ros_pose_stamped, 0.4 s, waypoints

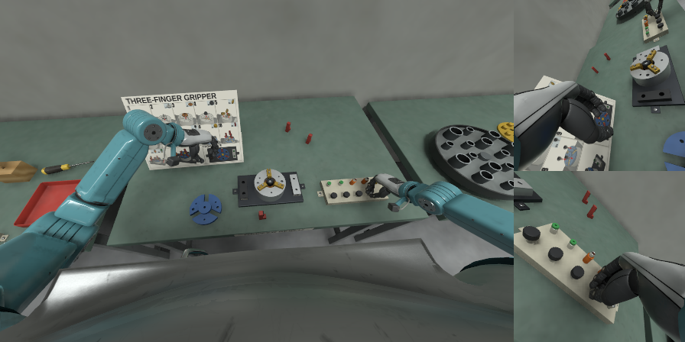R 338 -471 42, 0 0 -100, 100 0 0, 1, tips 15 39 125, 24 55 126, 6 56 125. L 466 139 174, 0 0 -100, -65 76 0, 30, tips 15 -24 124, 24 -69 126, 6 -69 126. Base. Camera 96 -5 651, 53 -4 -85, -8 -100 0
right_pose: {position: {x: 0.3383, y: -0.4707, z: 0.0418}, orientation: {x: -0.707, y: -0.707, z: 0.000, w: 0.001}}
right_gripper: {position: 0.0015}
right_thumb: {thumb_x: 0.0151, thumb_y: 0.0390, thumb_z: 0.1247}
right_index: {index_x: 0.0241, index_y: 0.0545, index_z: 0.1258}
right_middle: {middle_x: 0.0064, middle_y: 0.0564, middle_z: 0.1254}
left_pose: {position: {x: 0.4665, y: 0.1391, z: 0.1735}, orientation: {x: -0.345, y: 0.939, z: 0.000, w: 0.003}}
left_gripper: {position: 0.0301}
left_thumb: {thumb_x: 0.0154, thumb_y: -0.0240, thumb_z: 0.1244}
left_index: {index_x: 0.0243, index_y: -0.0693, index_z: 0.1255}
left_middle: {middle_x: 0.0060, middle_y: -0.0689, middle_z: 0.1257}
base: {forward: 0.0000, left: 0.0000, turn_left: 0.000}

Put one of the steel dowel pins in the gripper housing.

right_pose: {position: {x: 0.3385, y: -0.4699, z: 0.0630}, orientation: {x: -0.707, y: -0.707, z: 0.001, w: 0.001}}
right_gripper: {position: 0.0000}
right_thumb: {thumb_x: 0.0159, thumb_y: 0.0440, thumb_z: 0.1233}
right_index: {index_x: 0.0238, index_y: 0.0515, index_z: 0.1252}
right_middle: {middle_x: 0.0062, middle_y: 0.0542, middle_z: 0.1248}
left_gripper: {position: 0.0298}
left_thumb: {thumb_x: 0.0156, thumb_y: -0.0239, thumb_z: 0.1244}
left_middle: {middle_x: 0.0059, middle_y: -0.0690, middle_z: 0.1256}
